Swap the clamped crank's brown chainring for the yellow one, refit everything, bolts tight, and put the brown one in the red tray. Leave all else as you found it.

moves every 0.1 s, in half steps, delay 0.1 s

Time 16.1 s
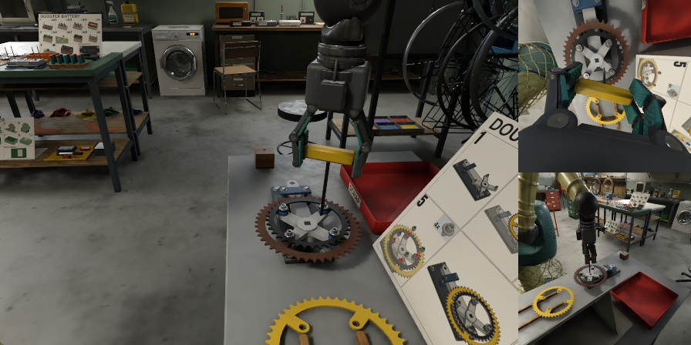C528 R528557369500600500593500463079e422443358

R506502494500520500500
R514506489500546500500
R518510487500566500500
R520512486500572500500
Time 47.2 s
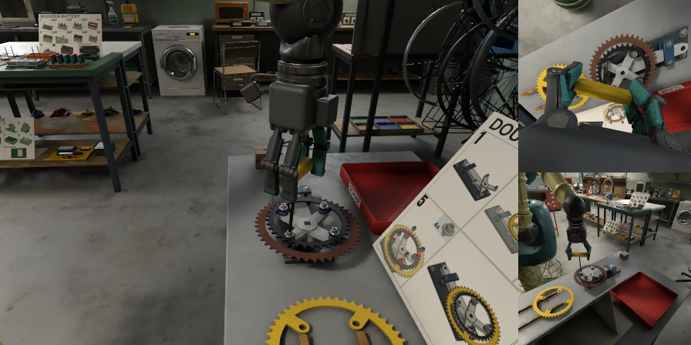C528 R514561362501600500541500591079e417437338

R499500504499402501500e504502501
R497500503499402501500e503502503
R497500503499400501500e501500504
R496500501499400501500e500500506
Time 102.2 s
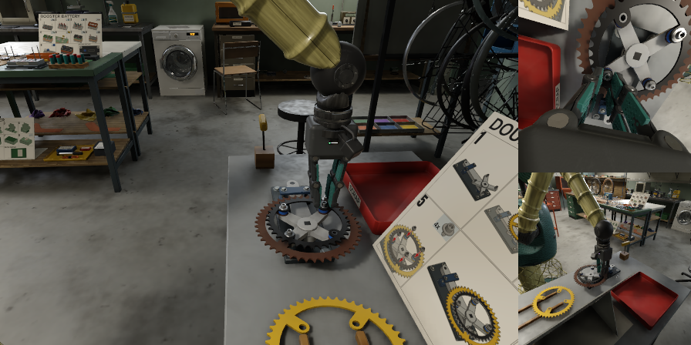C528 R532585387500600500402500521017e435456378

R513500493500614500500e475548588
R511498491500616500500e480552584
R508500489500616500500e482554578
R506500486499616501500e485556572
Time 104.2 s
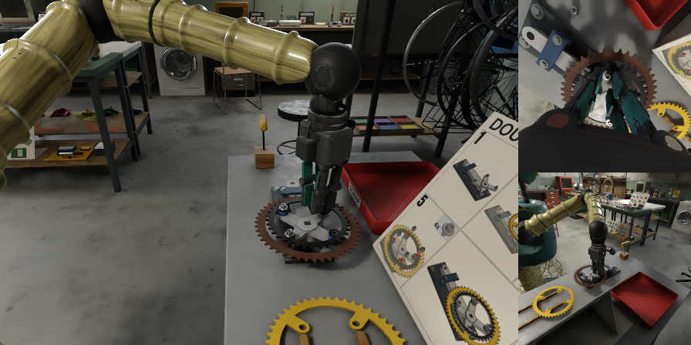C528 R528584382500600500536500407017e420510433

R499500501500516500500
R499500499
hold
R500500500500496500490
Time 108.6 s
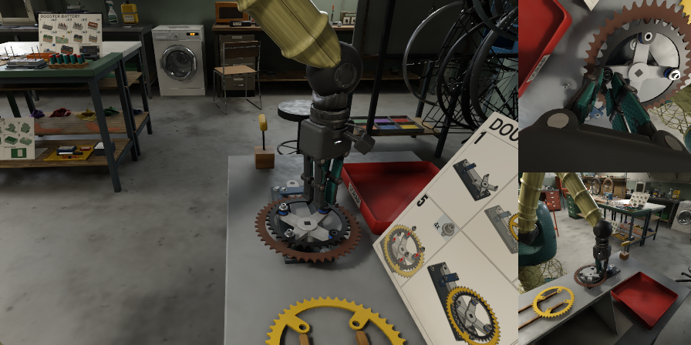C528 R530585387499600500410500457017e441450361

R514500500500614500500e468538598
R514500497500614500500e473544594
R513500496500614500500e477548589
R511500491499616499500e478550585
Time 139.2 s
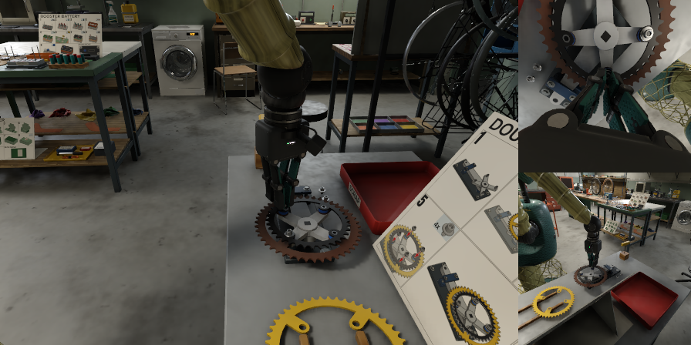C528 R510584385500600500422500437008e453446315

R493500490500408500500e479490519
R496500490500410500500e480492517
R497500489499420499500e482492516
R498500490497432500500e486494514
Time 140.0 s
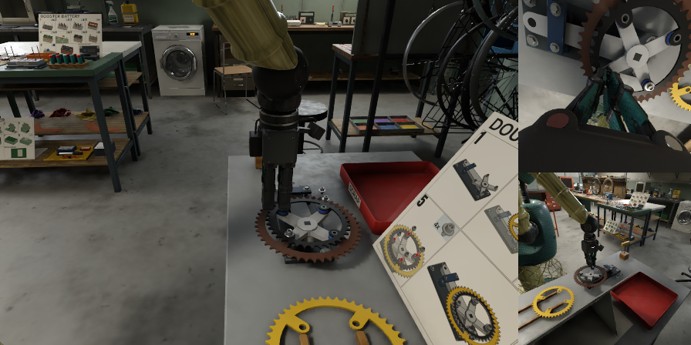C528 R508584382500600500506500400008e448444318

R500500500500502500509
R500500503500528500500
R500500508500562500500
R502500513500588500500e451488590
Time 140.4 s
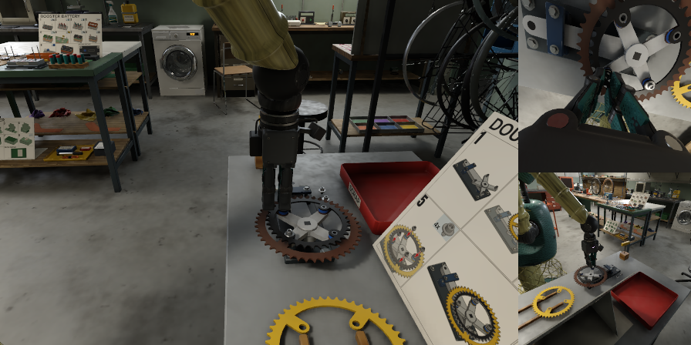C528 R508584382500600500497500400018e447444320

R503498514499606499500
R507498513499614499500
R510498510500614500500
R513500507500614500500e454512604
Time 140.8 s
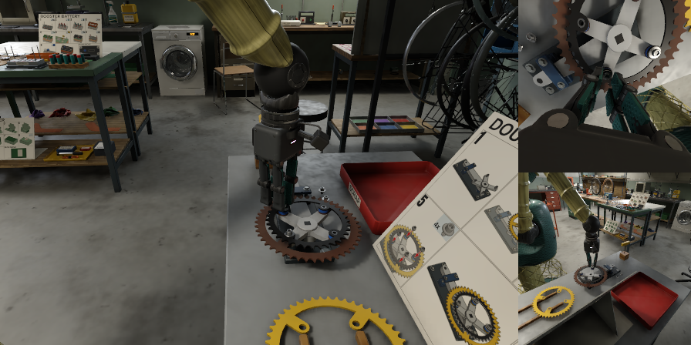C528 R510584385500600500422500438017e433442347

R514500506500614500500e453520608
R514500503500614500500e457526604
R513500498500614500500e460532601
R514500494500614500500e463536598
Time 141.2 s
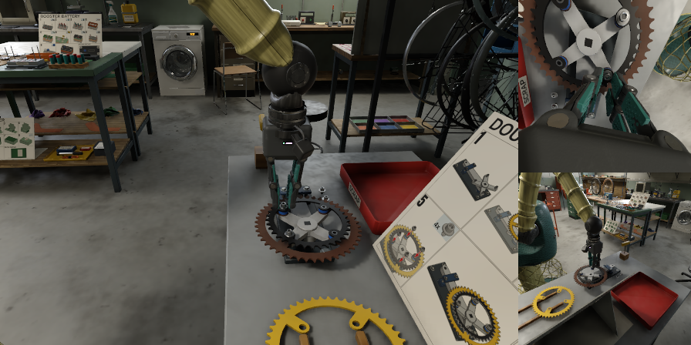C528 R512584386500600500400500510017e426446364

R513500493500616500500e467542596
R510500490500616500500e468546592
R506500489500614500500e472550588
R503500489500604500500e478542568
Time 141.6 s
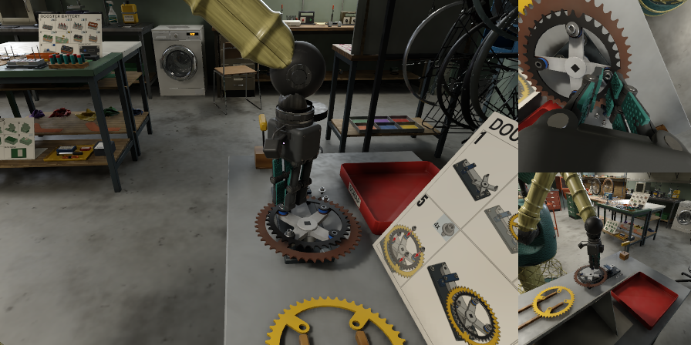C528 R515584384500600501454499589017e417458390

R501500487499594501500e490524535
R500500486499590501500e499506507
R498500487500588500500e499502504
R496500490500588500500e497500500
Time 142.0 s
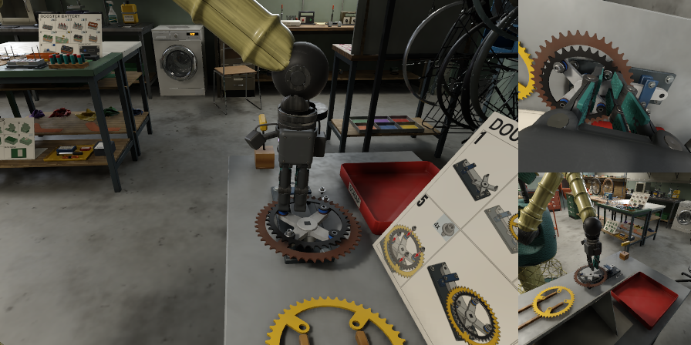C528 R516584381500600500524500597017e416461394

R491500492500588500500e499494493
R493500490500588500500e498490487
R491498492500588500500e498490487
R489500494499588501500e496490487
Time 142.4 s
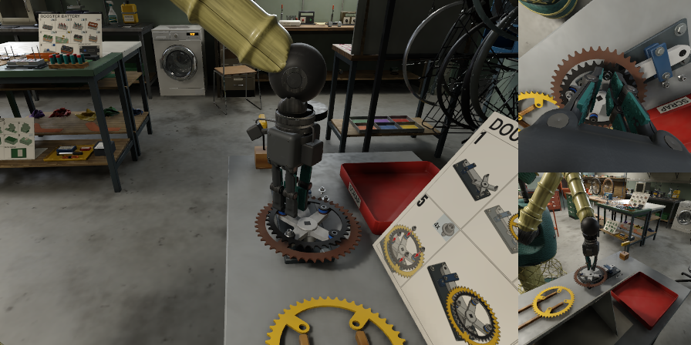C528 R514584379500600501579500561017e415459392

R489500497500588500500e494490489
R489500497500588500500e493492490
R489498500500588500500e493494493
R489498503500588500500e491494494
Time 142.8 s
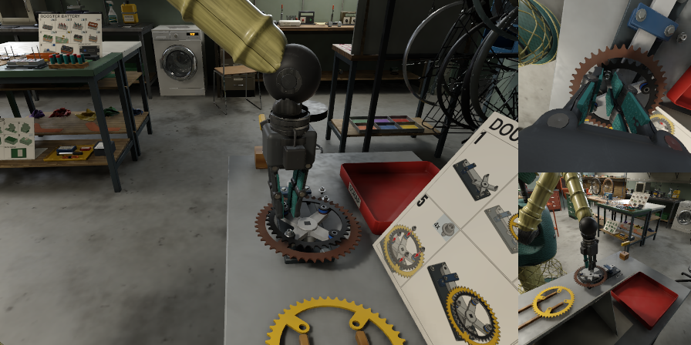C528 R512585378500600500600500498017e414458390

R489498503500588500500e493496496
R489500503500588500500e491496497
R490500507500586500500e496492487
R492500509500576500500e498490484
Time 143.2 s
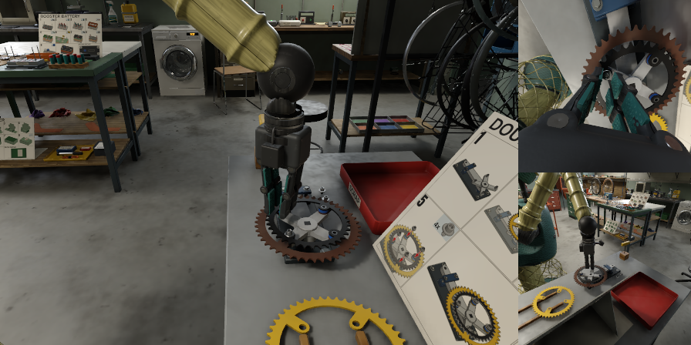C528 R510584379500600500577500437017e412456389

R494498506500560500500e498494490
R497500503500532500500e500496494
R499500501
hold
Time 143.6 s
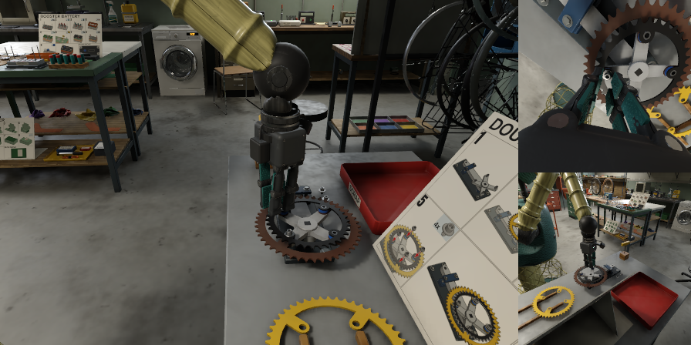C528 R509584380500600500550500414017e412455388

hold
R501498496500466500490
R504500493500430500500
R510498490501406501500
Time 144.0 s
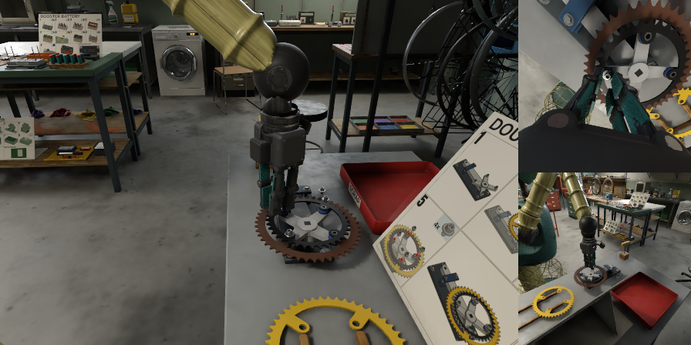C528 R509584380500600500565500424013e415452381

R511498494501392501500
R514500497500386500500
R514500500500384500500e557470393
R514500503501384499500e561476389
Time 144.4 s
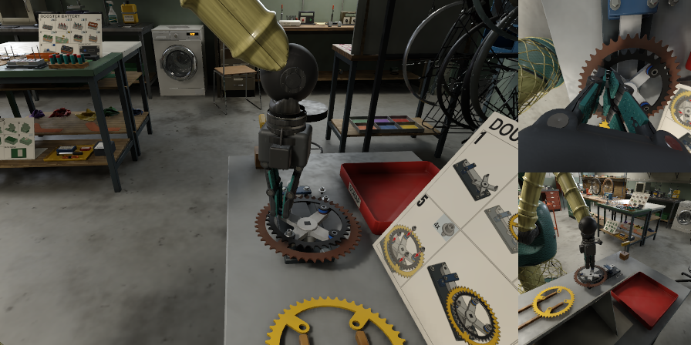C528 R512584378500600499600500495008e426445360

R513500507503384500500e560484393
R511500508501384501500e561492398
R509500511501386501500e563500399
R506500514503386500500e564506400
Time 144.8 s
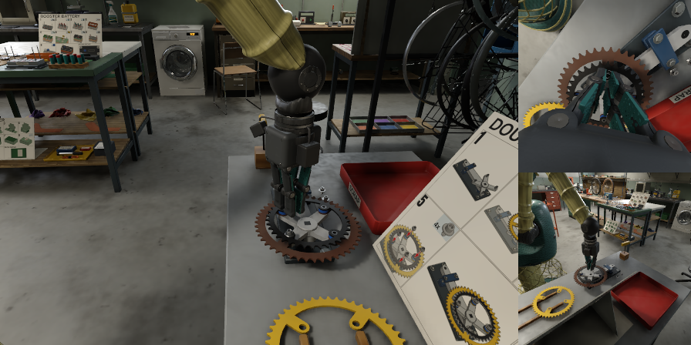C528 R515584380500600499567501574008e439443339

R503500514503384500500e564512400
R500500514503384500500e566518402
R497500514501386501500e566526405
R494500514501388501500e564532409
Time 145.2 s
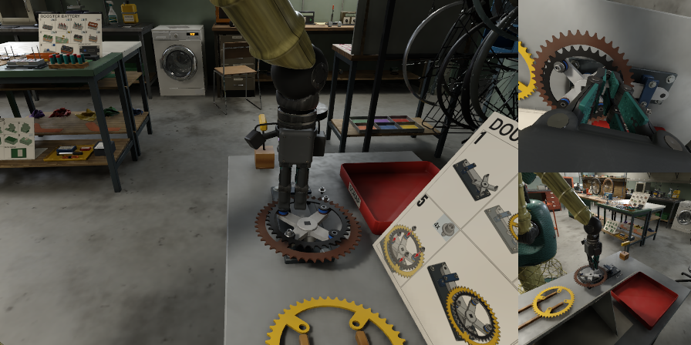C528 R516584382501600499497501600008e449445324

R492500511501390501500e549526433
R490500510501394501500e524512467
R487500507501396501500e507504490
R486500506501396501500e499500499
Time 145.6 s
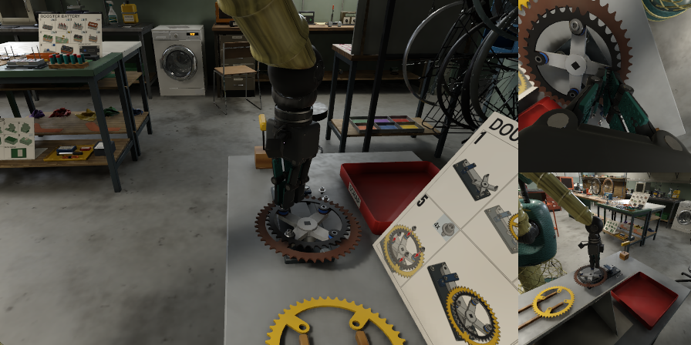C528 R514584385501600500418501557008e458450311

R486500503501398501500e493496504
R486500500500402500500e487494510
R487500499500406500500e483490514
R487500496500408500500e482490516
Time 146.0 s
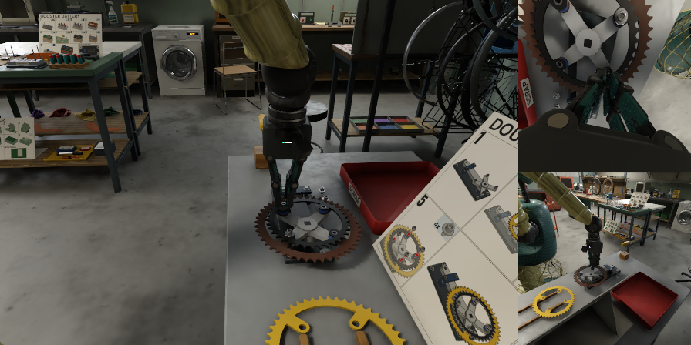C528 R512584386500600500400500493008e457449312

R490500493500408500500e479490516
R490500490500408500500e478490517
R491500492500408500500e476490519
R494500489500408500500e479490519
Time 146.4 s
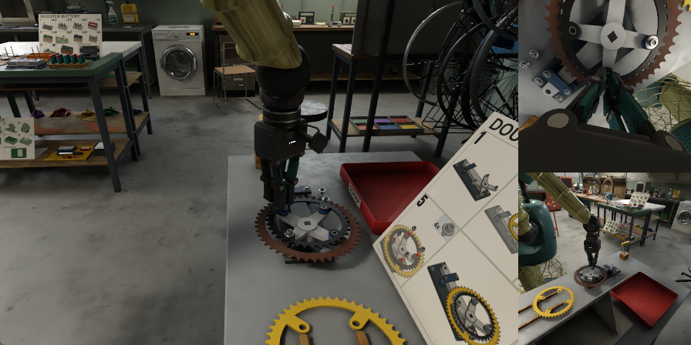C528 R509584384500600501435501424008e451446316

R494500489499408499500e482492516
R498500490499418499500e485492513
R500500492500434500500e487494513
R500496494500460500500e487494513
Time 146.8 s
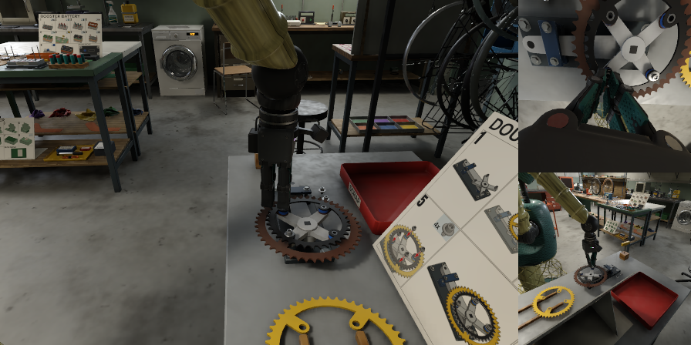C528 R508584383500600500488500401008e448444318

R500492497e483494514
R500484500e475492520
R499480501e469490523
R499486501e478492517
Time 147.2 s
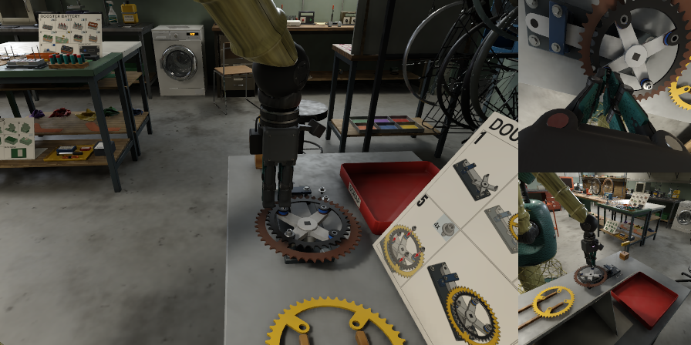C528 R508582382500600501505501400008e443442322

hold
hold
R500500500
R499496501500502500500
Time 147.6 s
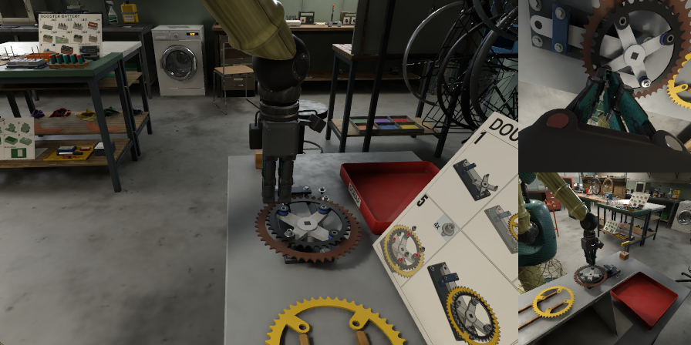C528 R509581382500600501505501400008e442442323

R503488511500528500500
R509480523500560500500
R520482545499586501500e461498602
R529492565499600501500e464510633
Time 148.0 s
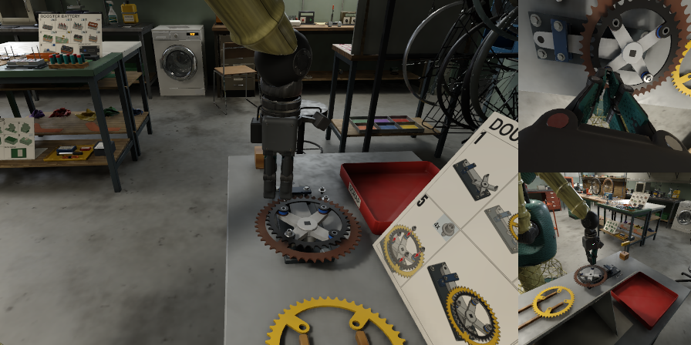C528 R510579384500600501483501401008e438441329

R539500572499606499500e472524640
R542500569499606499500e473532636
R540498565500606500500e476540630
R543500565501606499500e480548626
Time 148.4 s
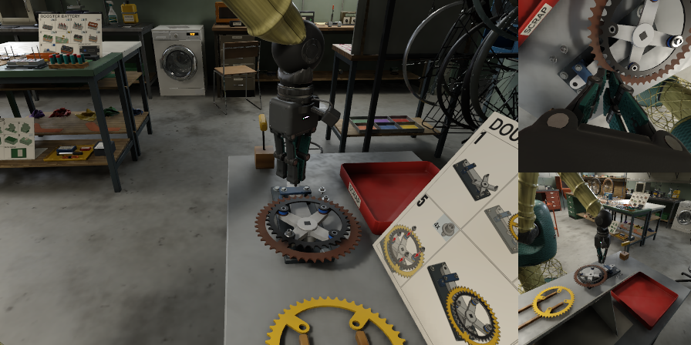C528 R518577400499600499413499451008e430448366

R546502562501606499500e484556619
R546502559501606499500e487562610
R544500555500608500500e491566603
R544500552500608500500e495568596
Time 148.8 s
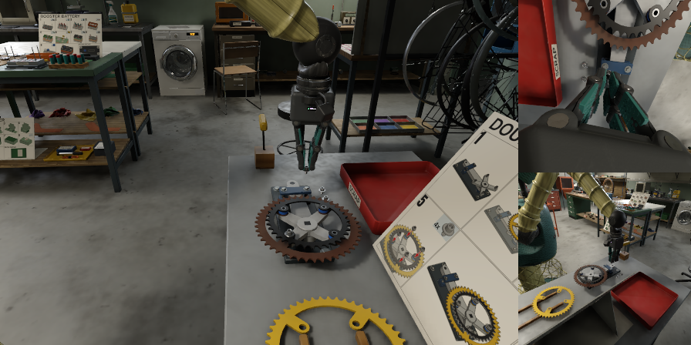C528 R528578414500600500405500530008e428461391

R543500551500606497500e497570586
R540502548500606497500e499570578
R534516545500604500500e506572571
R531536542500596500500e513572564
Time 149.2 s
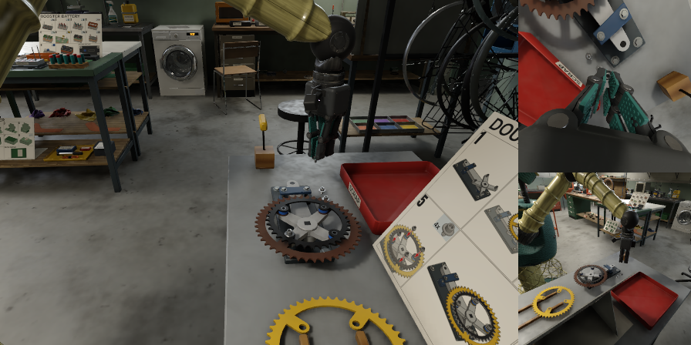C528 R537578425500600500456500590008e428477408

R521566527501564499500e517562548
R507586510501526499500e519546530
R499576499e519530515
R500552497
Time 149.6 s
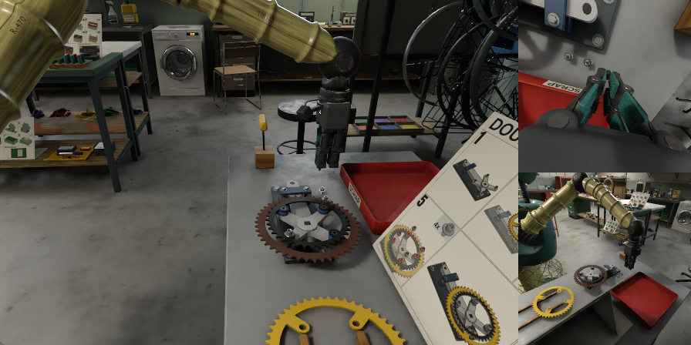C528 R541593430500600500494500600008e432488416

R500526497
hold
hold
hold
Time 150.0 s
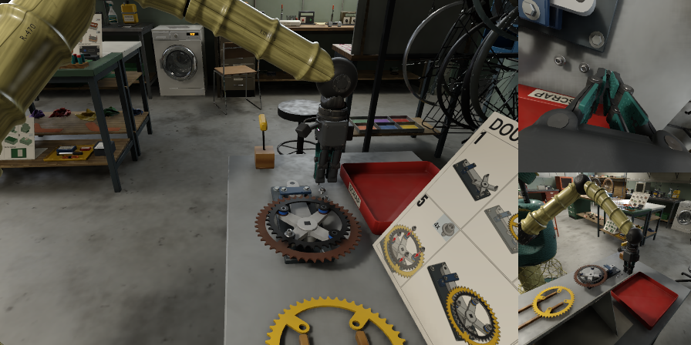C528 R541598429500600500493500600008e433489417

hold
R499500501
R499502501500502500500
hold
R500504500
R500504500
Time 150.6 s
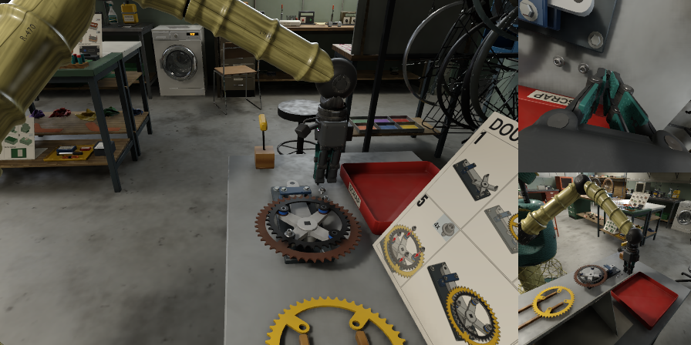C528 R541599430500600500494500600008e433489417

R500504500
R500500500
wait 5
R499498499
hold
hold
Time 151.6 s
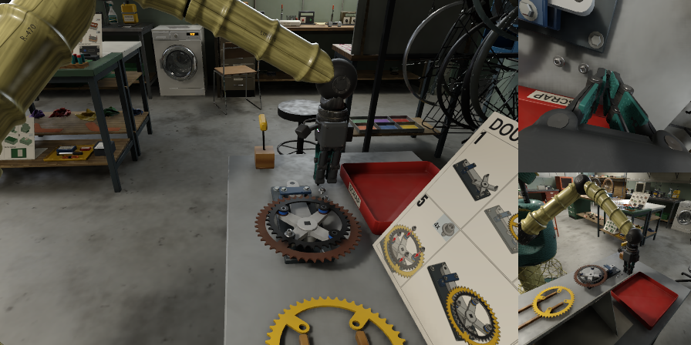C528 R541599429500600500494500600008e433489417

R499498501500500500513
hold
hold
hold
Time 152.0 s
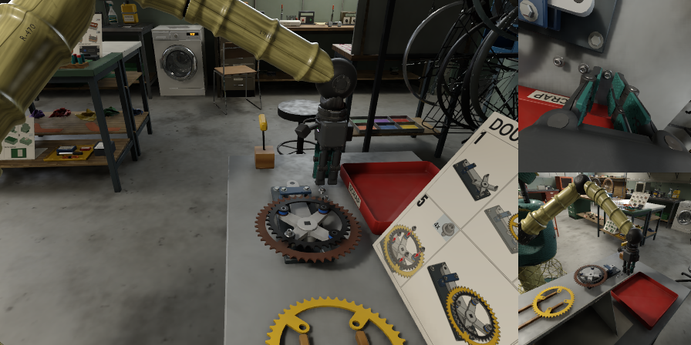C528 R541598429500600500494500600021e433489417

R500498500
R500490500
R500476500
R500450500
R496426493500506500500
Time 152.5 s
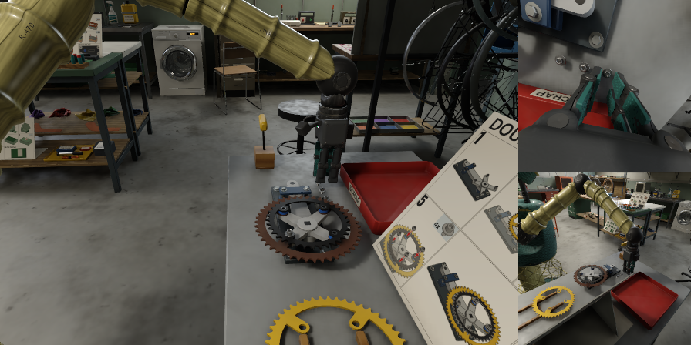C528 R541595430500600500494500600021e432487415

R487420462500536500500
R475434428500572500500e462460479
R465464404500596500500
R459490393499608501500
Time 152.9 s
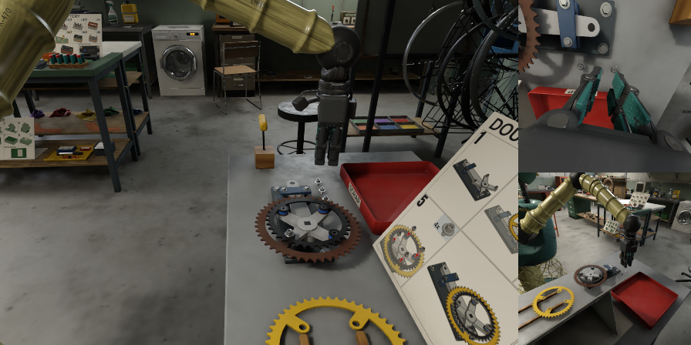C528 R538581422500600500522499598021e426480412

R459500396499610501500e472480492
R458500403499606501500e484452459
R457498404499602501500e491434438
R457500410499600501500e490440439
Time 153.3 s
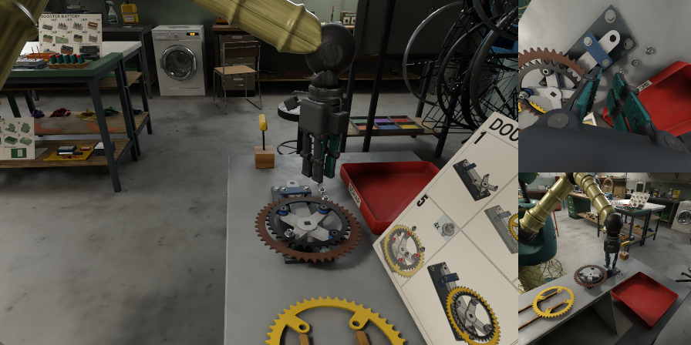C528 R528580397500600501590500543021e419470404

R458500417499598501500e488452449
R457500421499598501500e487460453
R458498420499598501500e484468465
R458500420500598500500e484472468
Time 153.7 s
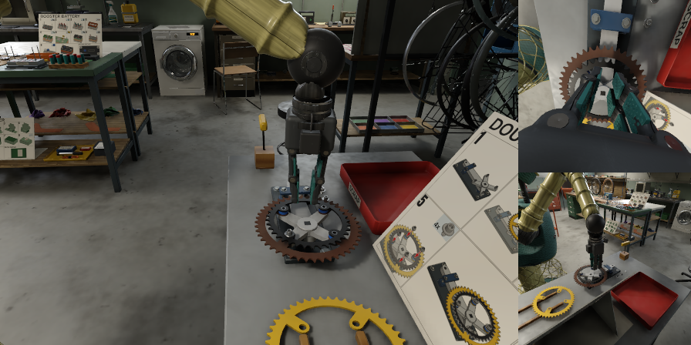C528 R519579378500600501595500470021e416461394

R460502427500596500500e484478476
R466508438499584501500e493482476
R473516454499566501503e500494492
R484520473499538501500e504504507
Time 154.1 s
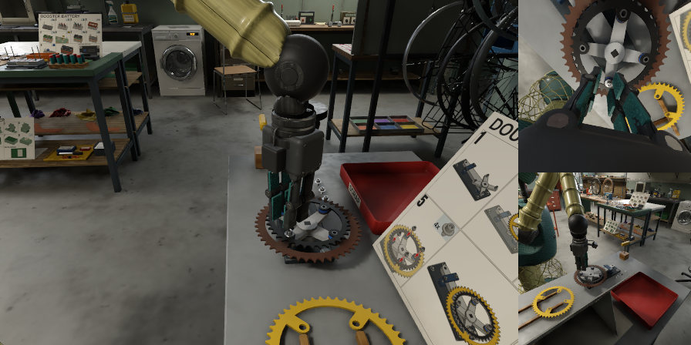C528 R512580365500600501561501420021e414457389

R496518493497512500495e509506508
R500514500e509506506
R500510500
hold
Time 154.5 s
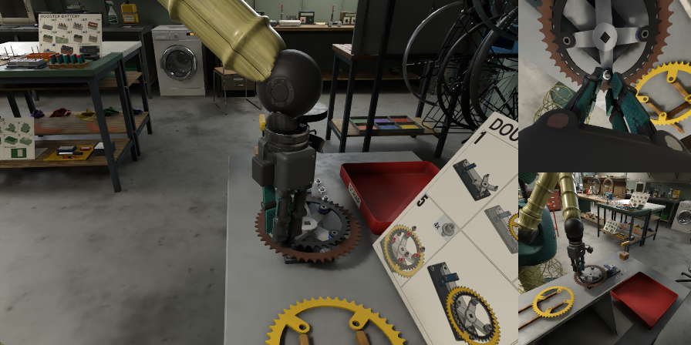C528 R510584361500600500546500411017e416458390

hold
hold
R501500496500466500491
R506502491500430500500
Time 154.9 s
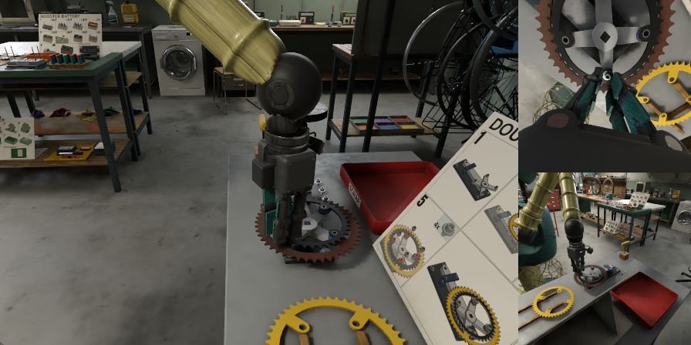C528 R510585361500600500555500417015e417456388

R508500489501404501500
R510500493500390500500
R511500494500384500500
R513500498500384500497
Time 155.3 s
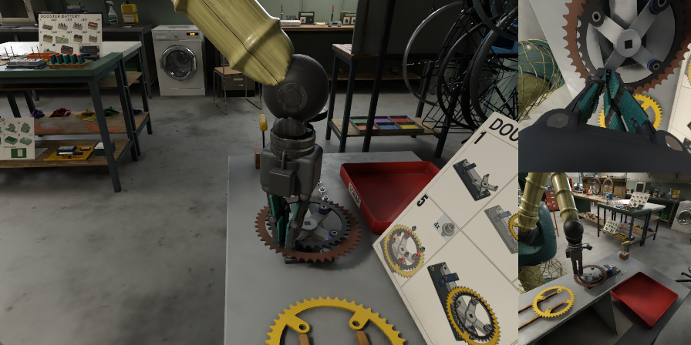C528 R513585359500600499598500481009e424447367

R513500501501384501500e544468381
R513500504503384500500e548476377
R513500507503384500500e546484382
R510500510501384501500e549492388
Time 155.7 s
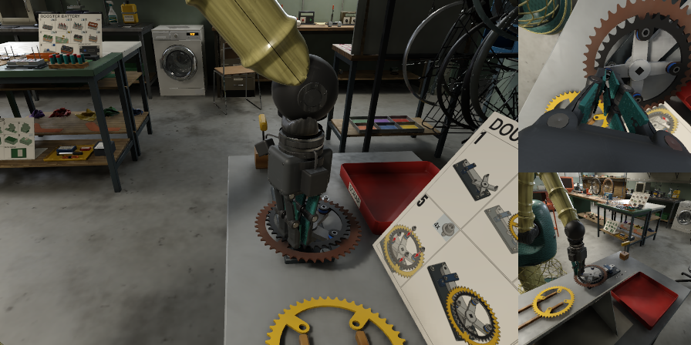C528 R515585360500600499577500564009e433442343

R507500513501384501500
R504500513503384500500
R502500516503388500500e537506416
R500500514503394500500e522506455
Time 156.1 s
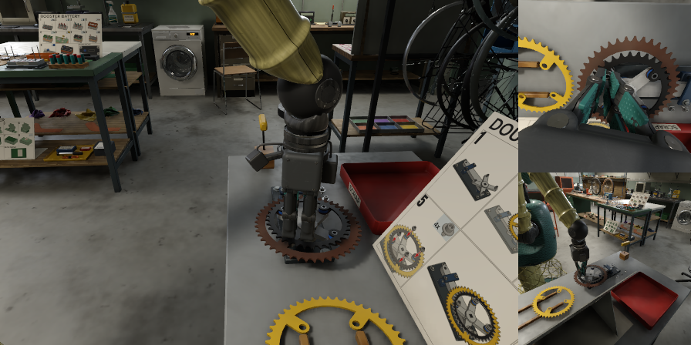C528 R517585363500600499500501600009e442442323

R496500513503396500500e508502483
R493500513503394500500e503500494
R492500511501396501500e499500499
R489500509501398501500e497500500
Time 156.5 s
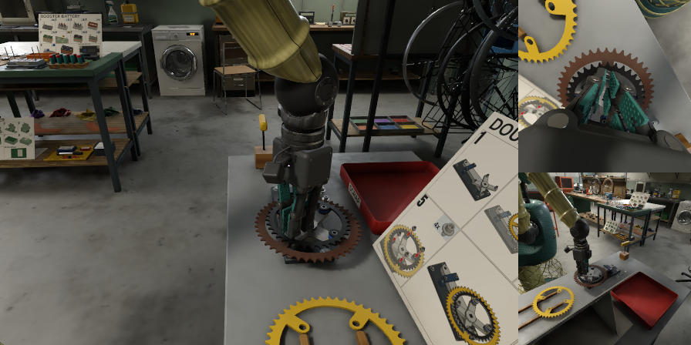C528 R516585365500600500428500570009e443442322

R489500506500400500500e494498503
R487500504500402500500e493496504
R487500502500404500500e492496506
R487500499501404501500e487496507
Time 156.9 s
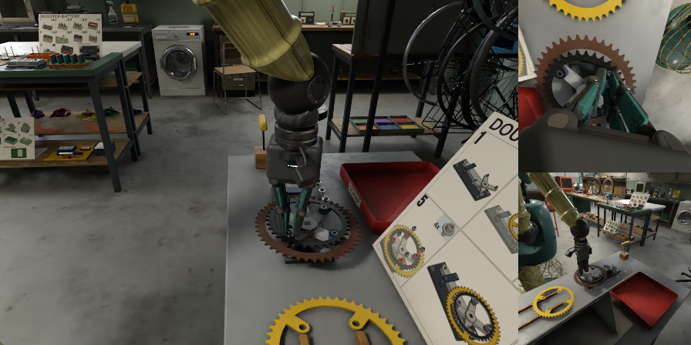C528 R513585366501600500400501502009e441441323

R487500499501402501500e487496510
R487500496500404500500e487496510
R490500493500406500500e487496510
R490500493499406501500e489498509
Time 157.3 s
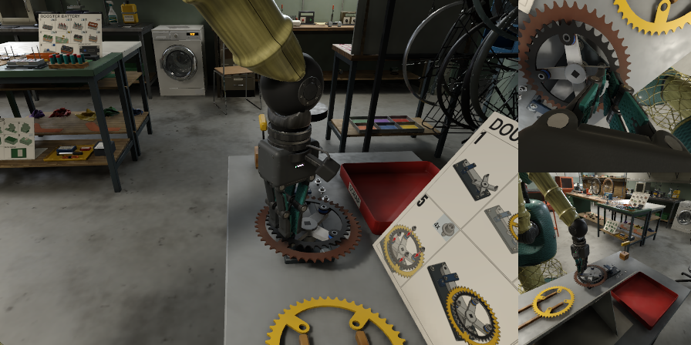C528 R511585366500600501419501442009e438440324

R493500490499408501500e489498509
R494500489500408500500e489498509
R496500490500414500500e492498509
R497500492499424499500e494498509
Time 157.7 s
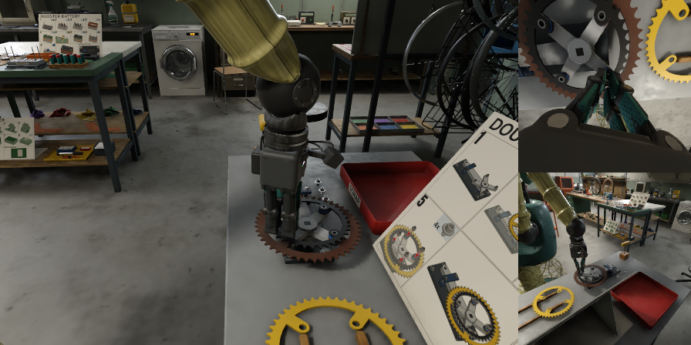C528 R510585363500600501482501402009e436440326

R499500493499448499500e496498507
R500500497499476501500
hold
hold
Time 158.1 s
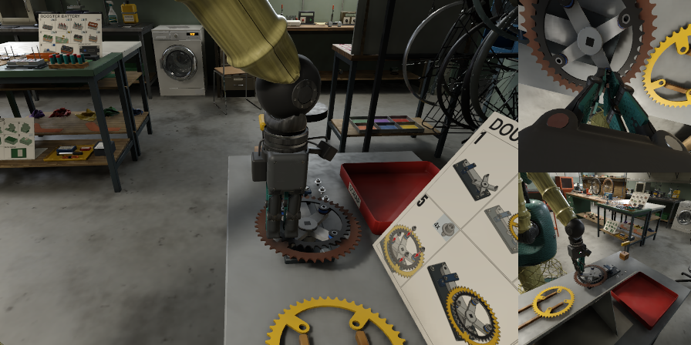C528 R510585362500600500507500400009e435440326

R499500504499536499508
R499500510500572500500e470500577
R502500513500596500500e464506602
R506500514500610500500e464514613
